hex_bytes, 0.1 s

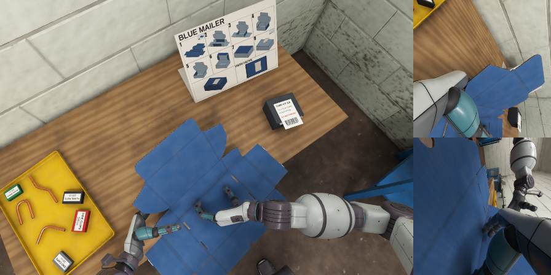R 24 958 93, -45 64 62, -84 -7 -55, 96, tips 18 1 153, 29 118 155, 6 117 154. L -126 844 41, 87 6 49, 42 -60 -68, 119, tips 22 14 152, 30 -130 153, 6 -129 154. Base. Camera 978, 0 94 33, 100 0 0

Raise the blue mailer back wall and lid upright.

8008008008008008002E28008008007FF8107FC8008008008087F87F48008008000098008008008008008008007F3802800800800
